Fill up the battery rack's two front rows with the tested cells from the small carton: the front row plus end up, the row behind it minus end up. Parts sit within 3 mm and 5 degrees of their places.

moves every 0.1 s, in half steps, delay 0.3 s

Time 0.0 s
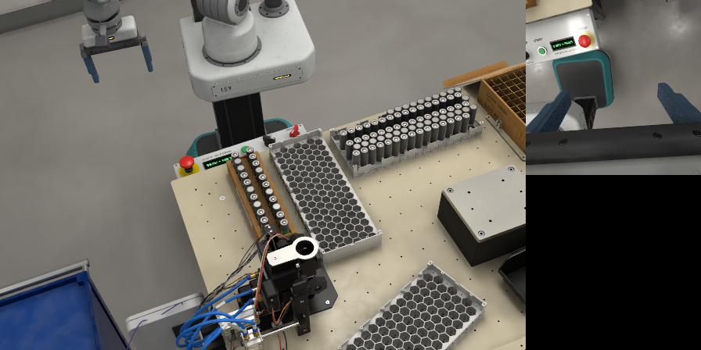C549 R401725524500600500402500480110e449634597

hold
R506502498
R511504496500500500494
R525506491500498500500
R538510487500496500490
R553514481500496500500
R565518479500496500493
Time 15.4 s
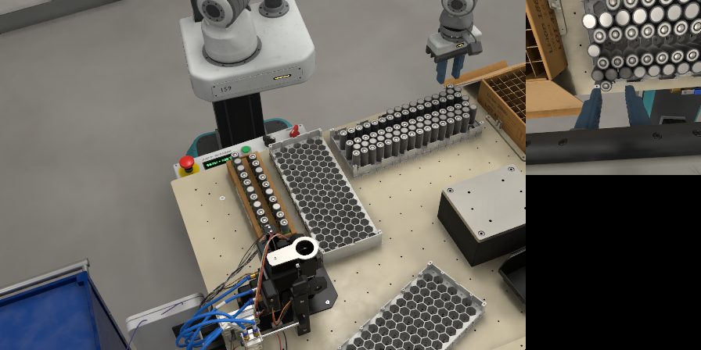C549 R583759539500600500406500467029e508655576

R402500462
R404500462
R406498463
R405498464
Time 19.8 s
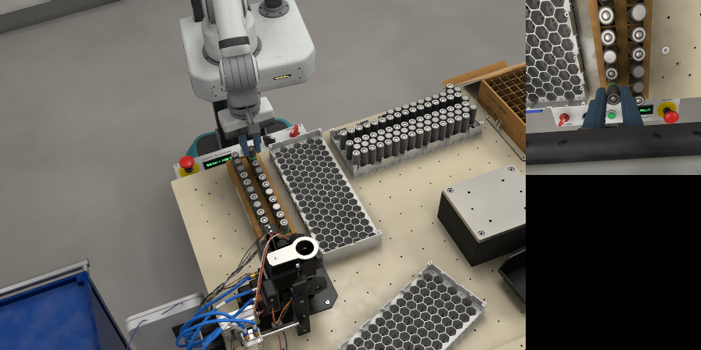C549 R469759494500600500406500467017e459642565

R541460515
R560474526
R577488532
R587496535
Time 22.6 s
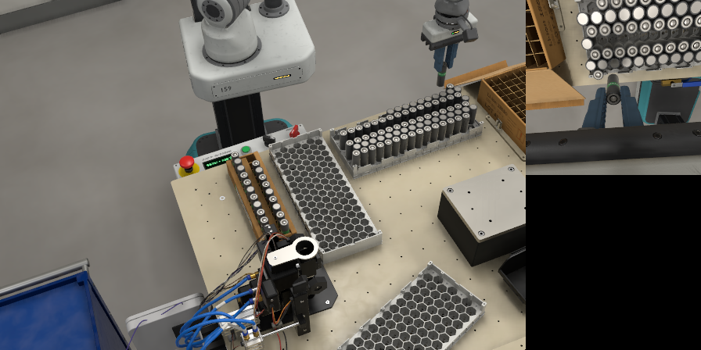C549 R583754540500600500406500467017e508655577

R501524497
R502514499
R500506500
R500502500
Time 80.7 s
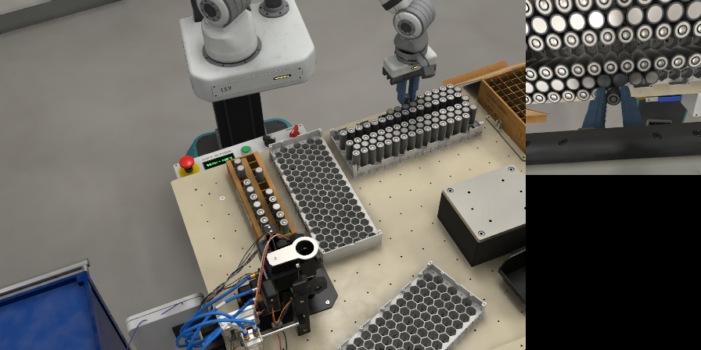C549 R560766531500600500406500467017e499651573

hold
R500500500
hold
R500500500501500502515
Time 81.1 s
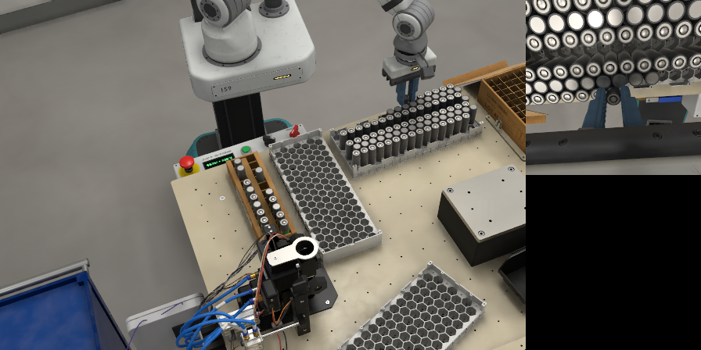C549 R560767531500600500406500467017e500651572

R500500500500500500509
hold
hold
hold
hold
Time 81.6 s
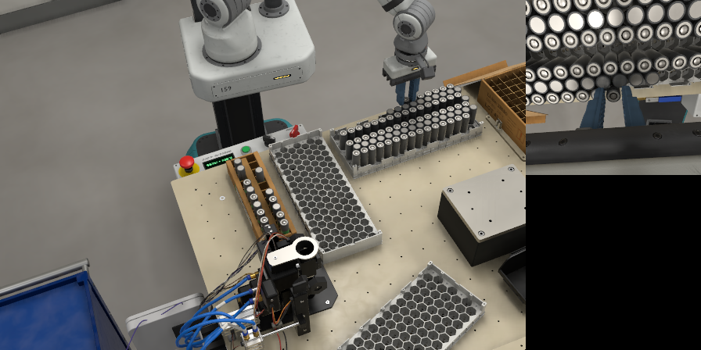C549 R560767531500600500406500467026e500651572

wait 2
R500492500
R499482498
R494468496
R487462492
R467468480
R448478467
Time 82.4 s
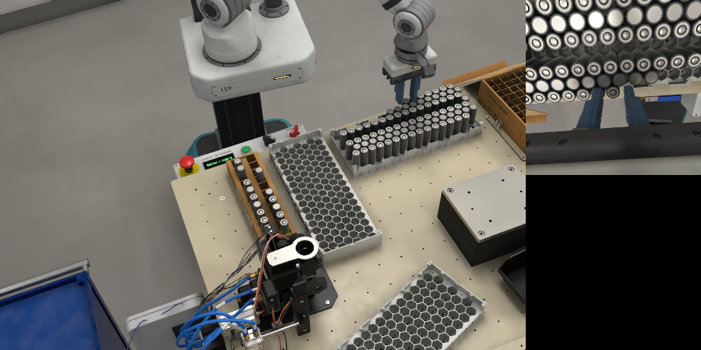C549 R560765531500600500406500467026e499651573

R428488458
R417494451
R408498450
R406500448
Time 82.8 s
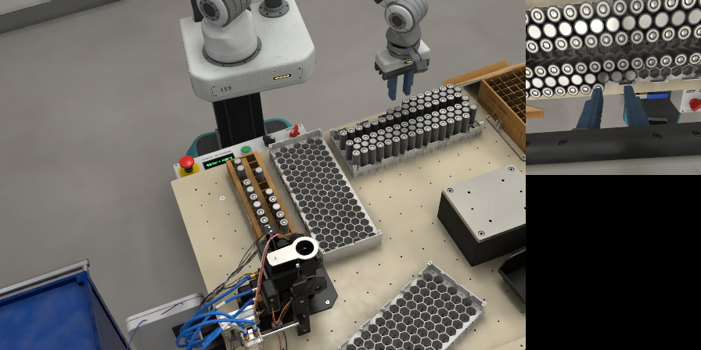C549 R552758525500600500406500467026e491646573

R408500450
R410500449
R407502448
R405504446
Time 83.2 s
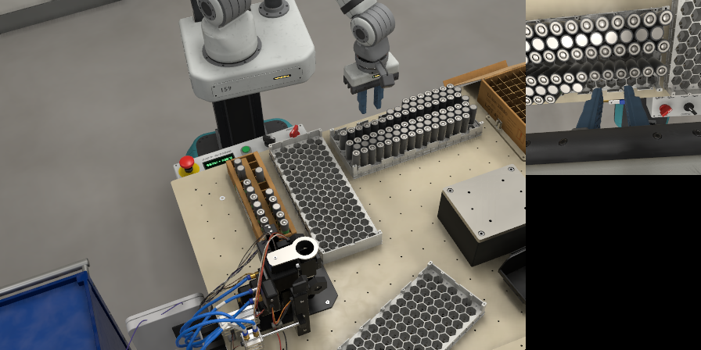C549 R532758514501600501406501467026e481644570

R407502446
R409498445
R407498448
R407500448
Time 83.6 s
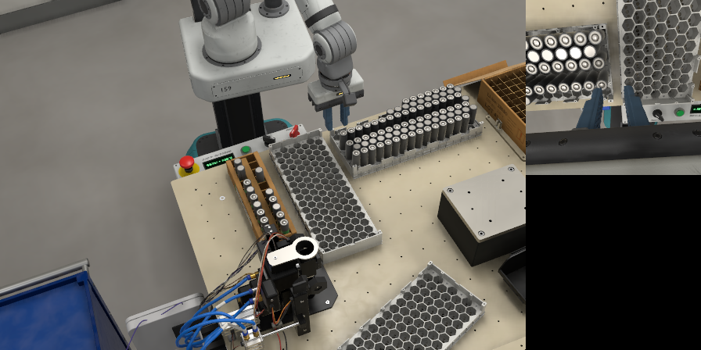C549 R515758504501600501406501467026e476644567

R410500449
R414500449
R420498454
R425498456
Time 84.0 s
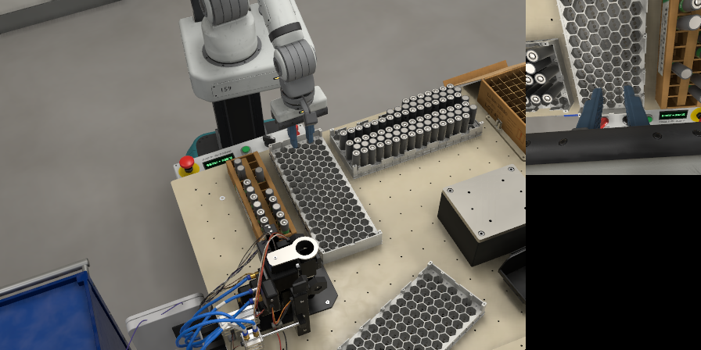C549 R493758491501600500406501467026e467644561

R433504460
R443512465
R454520472
R465528478
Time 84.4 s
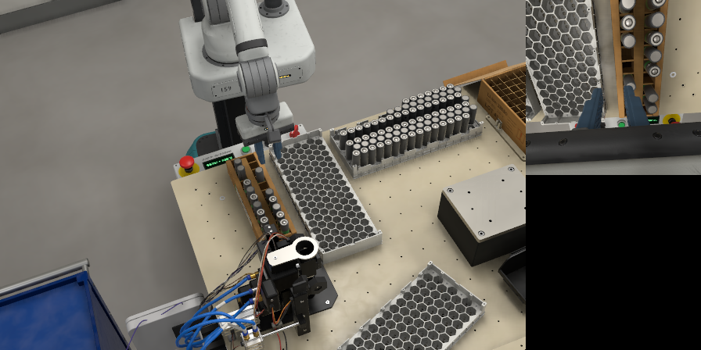C549 R476758482501600500406501467026e461647556

R478532486
R490536495
R498530501
R500524500
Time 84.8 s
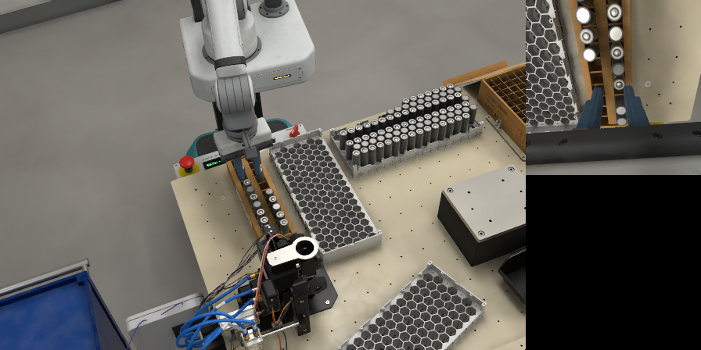C549 R467762476500600500406501467026e459649551

R502514499
R503508501
R501504502
hold
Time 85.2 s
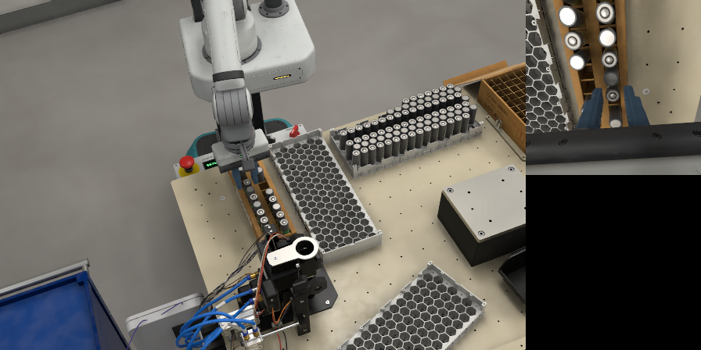C549 R466769475500600500406500467026e459651547

hold
R500500500500500500486
hold
hold
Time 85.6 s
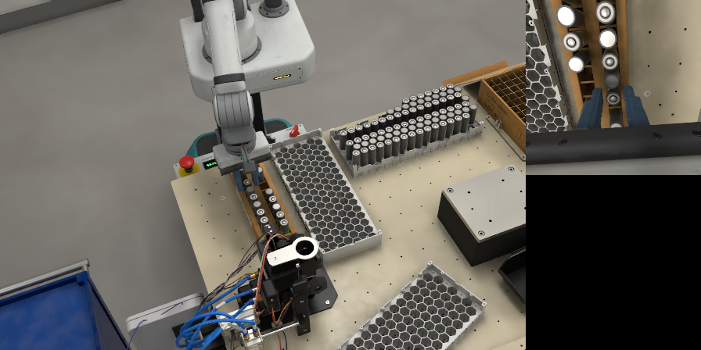C549 R466770476500600500406500467026e459652547

hold
hold
hold
R500498500500500500494
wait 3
R501494502
R501484502
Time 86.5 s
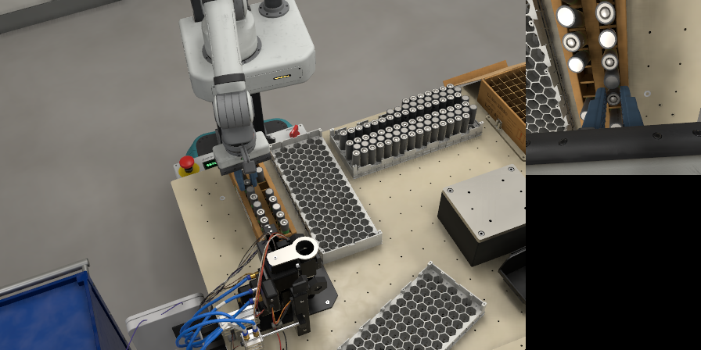C549 R466770475500600500406500467017e459652547

R501468502
R498454501
R498440501
R500430500
R505432502
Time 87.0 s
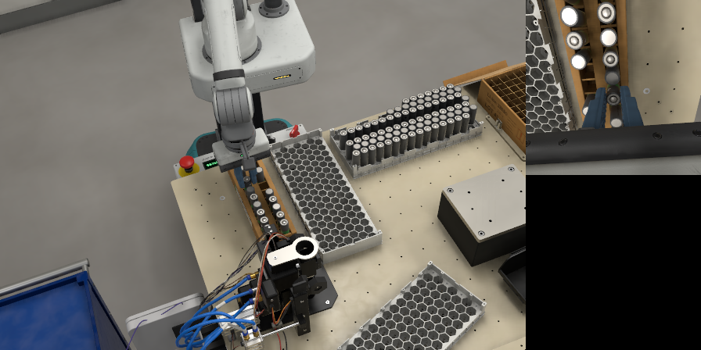C549 R466767476500600500406500467017e459651549

R513442506
R531456515
R550468527
R568482542
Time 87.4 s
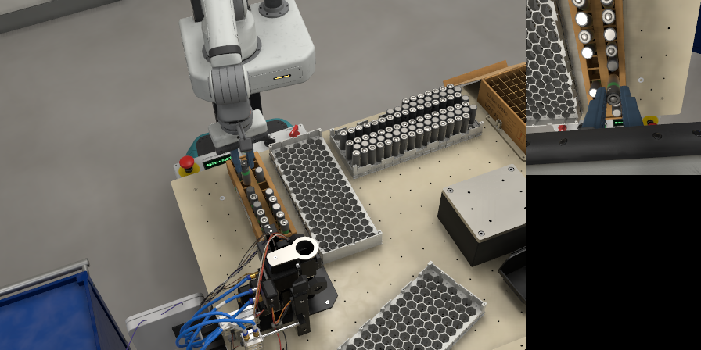C549 R467751476500600500406500467017e458646557

R579492549500500500500
R586496552
R591498553
R591500553
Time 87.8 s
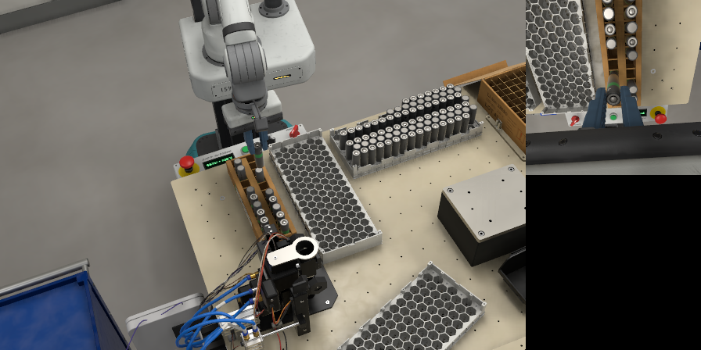C549 R476746481500600500406500467017e461643562

R589502554
R589502554
R589500554
R587500554
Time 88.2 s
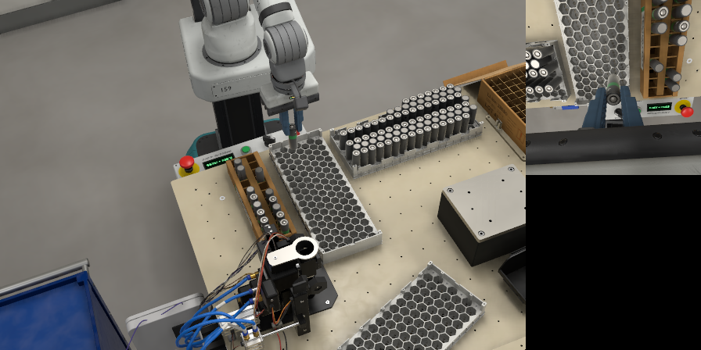C549 R498746494499600500406499467017e468641570

R584500553
R582500552
R583500549
R585498549
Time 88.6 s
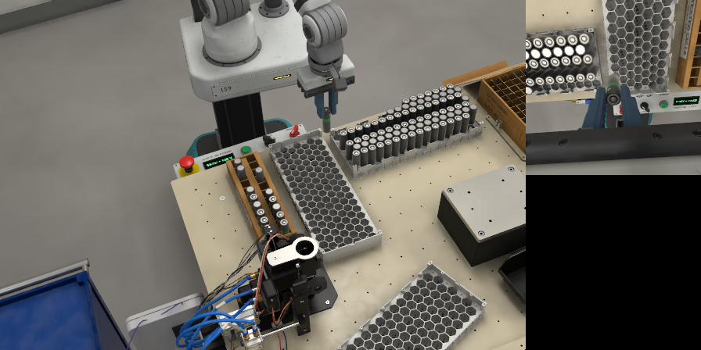C549 R514746505499600500406499467017e472641573

R584498551
R580500548
R575504544
R566508538
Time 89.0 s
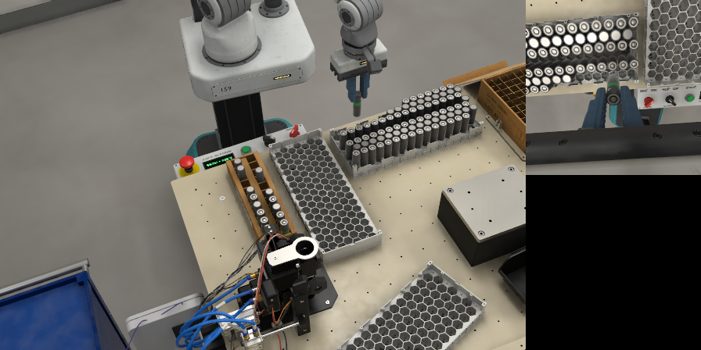C549 R534746517499600500406499467017e480642577

R556514538
R542526530
R531538521
R516546509
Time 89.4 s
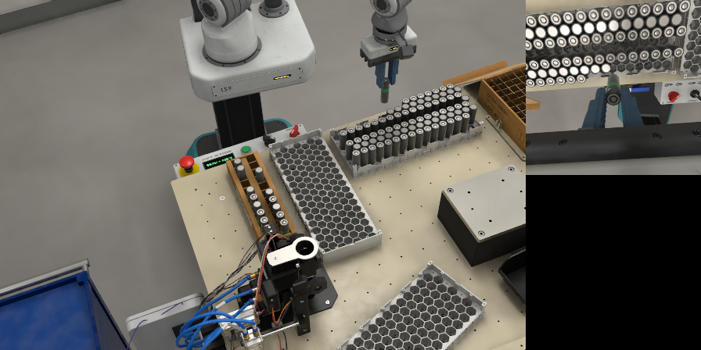C549 R550747526499600500406499467017e487644577

R505546502
R502540499
R503534497
R503528497
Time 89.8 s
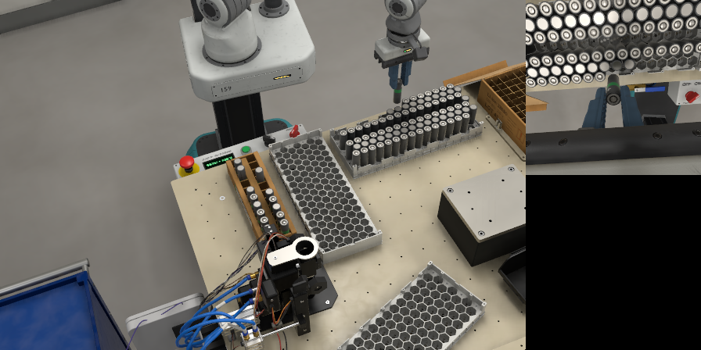C549 R555755530500600500406500467017e493647575

R501520497
R500512500
R500508500
hold
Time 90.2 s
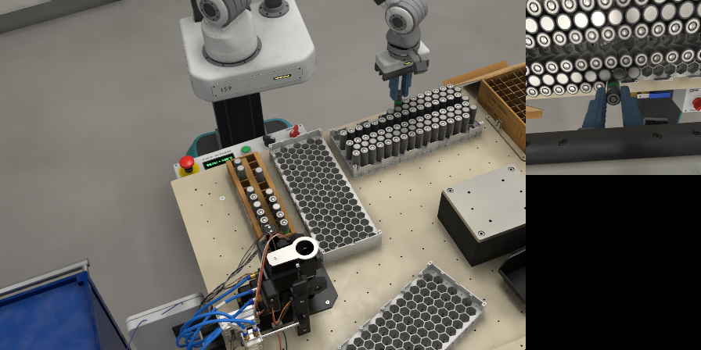C549 R556762530500600500406500467017e496649573

hold
hold
hold
R500500500
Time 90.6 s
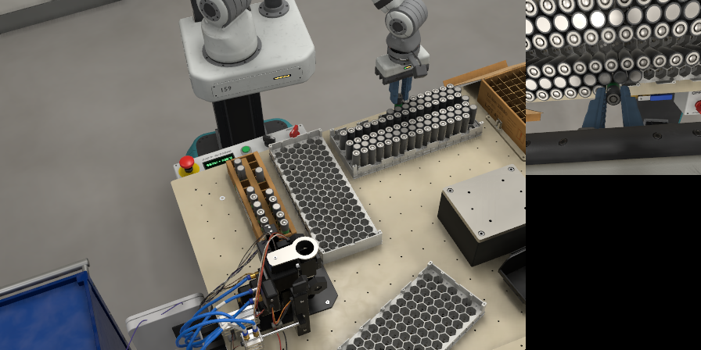C549 R556764530500600500406500467017e496649573

R500504500
R500506500
R499508503
R499508503
R500508500
R501506497
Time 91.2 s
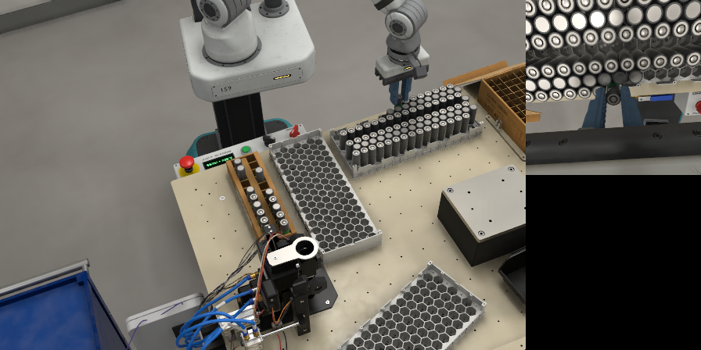C549 R556765529500600500406500467017e497649573

hold
hold
R500506500
hold
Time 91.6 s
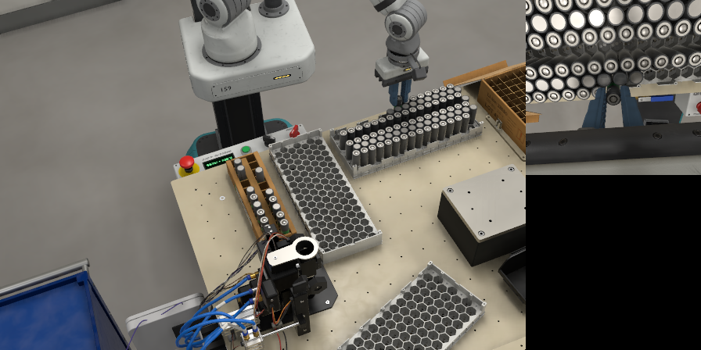C549 R556766530500600500406500467017e497650572

hold
R500504500
R500500500
hold
R500498500
hold
R499500498
R499502498
R500504500
R500504500
R500506500
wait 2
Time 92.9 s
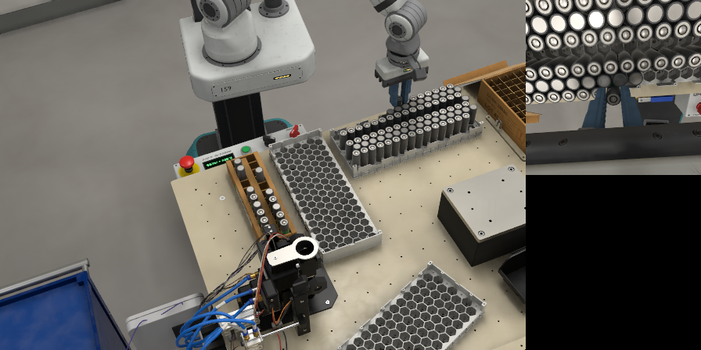C549 R556766529500600500406500467017e497650572

R500502500
R501500502
R502496499
R502494499
hold
R499496498
hold
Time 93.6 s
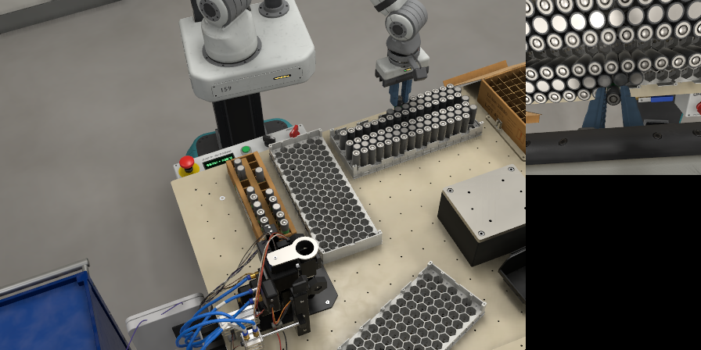C549 R556765529500600500406500467017e497650572

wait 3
R500502500
hold
R500504500
R500504500
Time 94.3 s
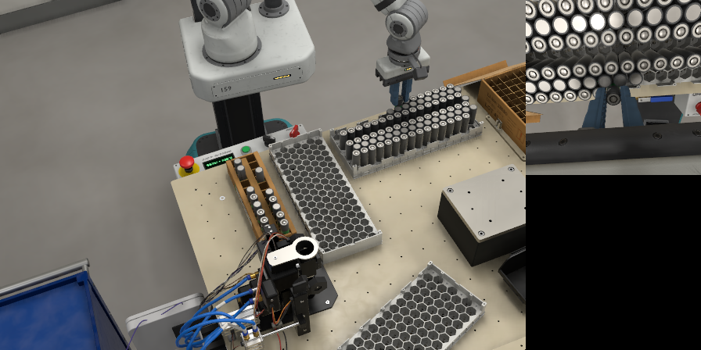C549 R556765529500600500406500467017e497650572

R500506500
R500506500
R500506500
hold
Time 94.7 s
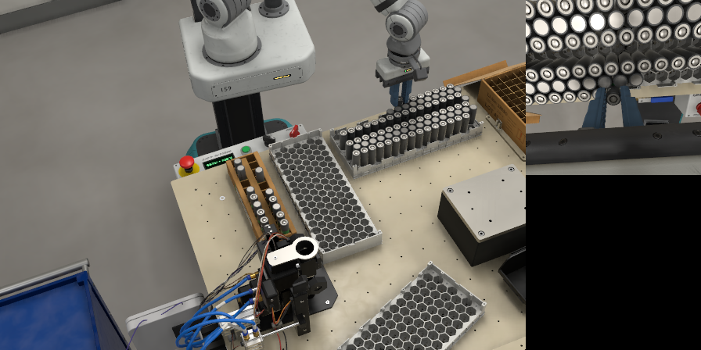C549 R556766529500600500406500467017e497650572

hold
R500500500500500500515
R500500500500500500509
hold
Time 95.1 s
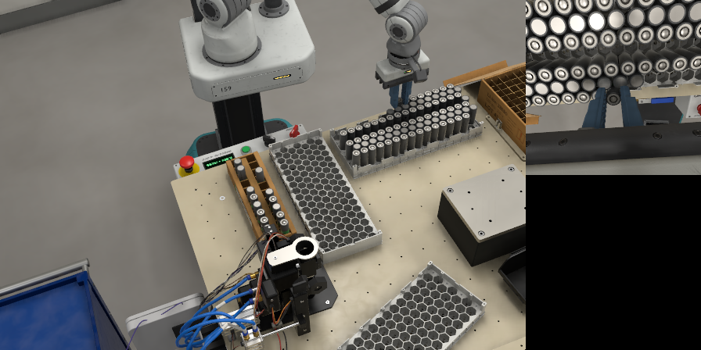C549 R556767529500600500406500467017e498650572

hold
hold
hold
hold
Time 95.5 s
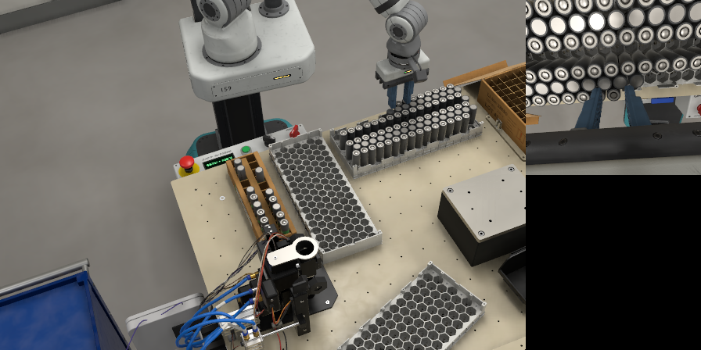C549 R556767529500600500406500467026e498650572

hold
R500492500
R500484500
R495470498
R488462491
R471466478
R454478465
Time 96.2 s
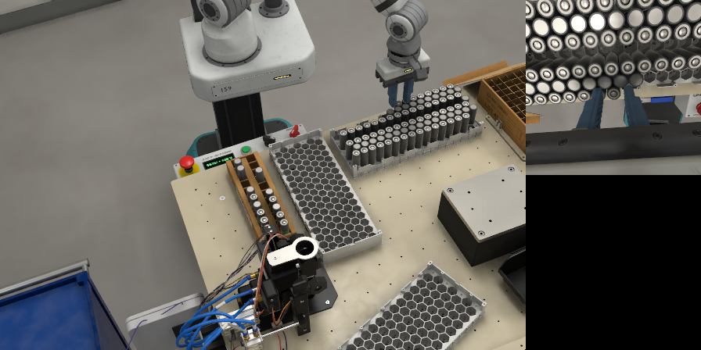C549 R556765529500600500406500467026e497650572

R437488452
R424494446
R417498440
R415500439
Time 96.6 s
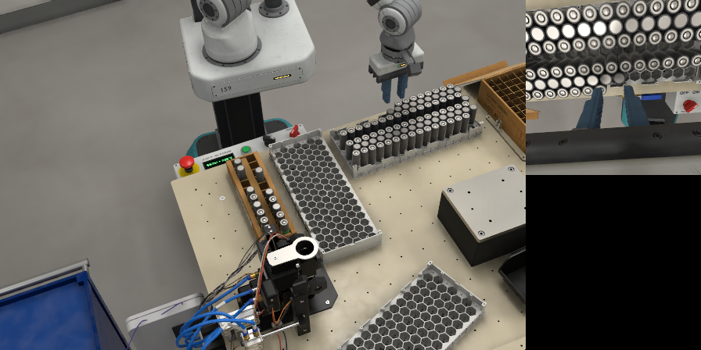C549 R549758523500600500406500467026e490646572

R417502438
R417500438
R414500437
R414500435
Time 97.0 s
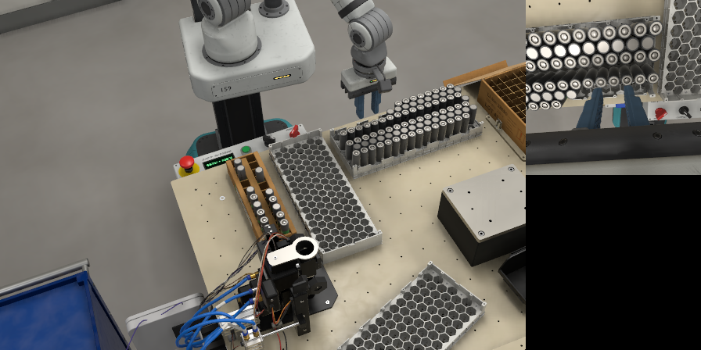C549 R531758510500600500406500467026e482645568

R414502437
R414502437
R412500438
R415500439
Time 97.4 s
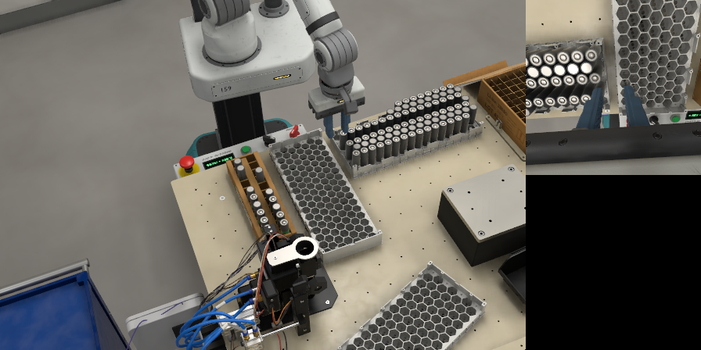C549 R513758496500600500406501467026e475646562

R418500442
R421500445
R424498446
R429500449
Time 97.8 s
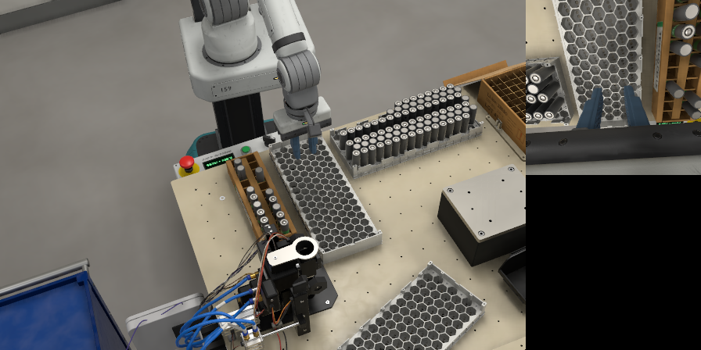C549 R496758485500600500406500467026e470647557

R439504454
R446508460
R456518467
R468528475
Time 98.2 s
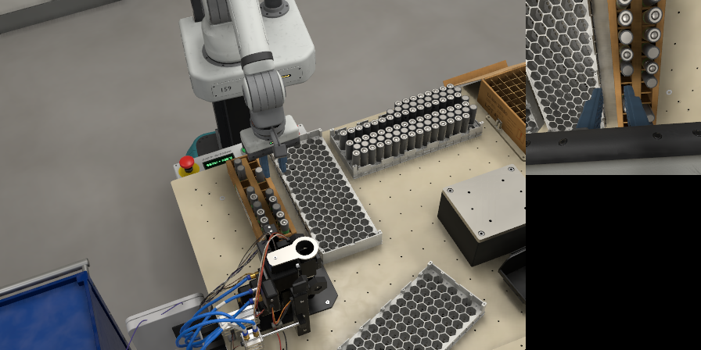C549 R478759472500600500406500467026e463651548

R482534485
R492534496
R498528501
R501522502
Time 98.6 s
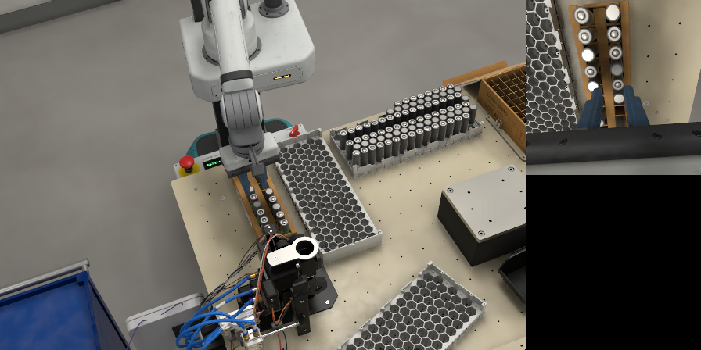C549 R470763465500600500406500467026e461655543

R500516500
R500510500
hold
hold
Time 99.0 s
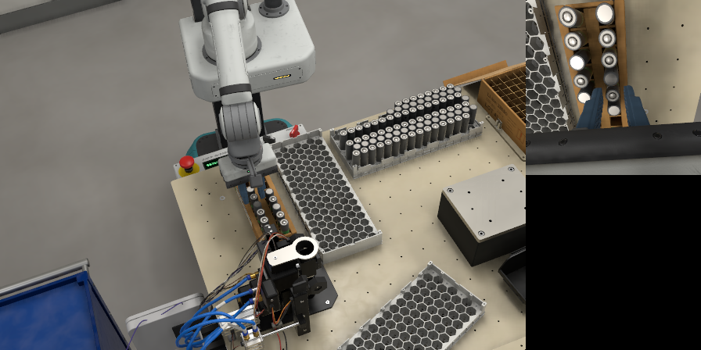C549 R470769465500600500406500467026e461657540

R500500500500500500486
hold
hold
hold
hold
